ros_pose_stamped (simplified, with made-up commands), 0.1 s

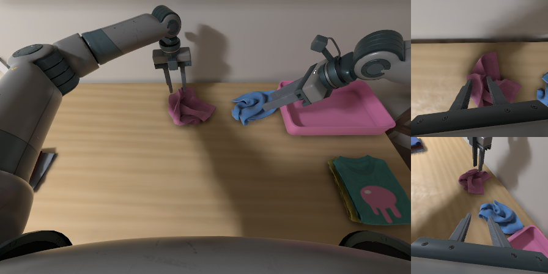R 533 -208 937, 33 48 -81, 81 -58 -2, 50. L 706 116 832, 0 0 -100, 14 -99 0, 44. Base. Head 0 57. Camera 126 -1 1358, 54 0 -84, 0 -100 0
right_pose: {position: {x: 0.5325, y: -0.2084, z: 0.9374}, orientation: {x: -0.849, y: -0.431, z: -0.267, w: 0.149}}
right_gripper: {position: 0.0498}
left_pose: {position: {x: 0.7058, y: 0.1164, z: 0.8319}, orientation: {x: 0.998, y: 0.070, z: 0.000, w: 0.001}}
left_gripper: {position: 0.0440}
base: {forward: 0.0000, left: 0.0000, turn_left: 0.000}
head: {pan: 0.001, tilt: 0.994}

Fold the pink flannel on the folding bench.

right_pose: {position: {x: 0.5326, y: -0.2083, z: 0.9374}, orientation: {x: -0.849, y: -0.432, z: -0.267, w: 0.149}}
left_pose: {position: {x: 0.7068, y: 0.1155, z: 0.8129}, orientation: {x: 0.998, y: 0.070, z: 0.001, w: 0.001}}
base: {forward: -0.0002, left: -0.0001, turn_left: 0.000}
